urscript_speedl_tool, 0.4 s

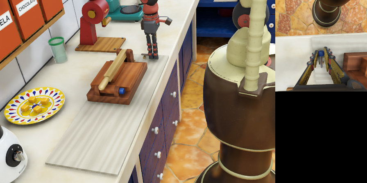R -8 760 1374, 0 100 0, -29 0 -96, 22. Camera 800, -7 58 81, 99 11 0

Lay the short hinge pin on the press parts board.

speedl(in_tool([-0.002, 0.001, 0.005, 0.00, 0.00, 0.00]), a=5)
rq_move(255)
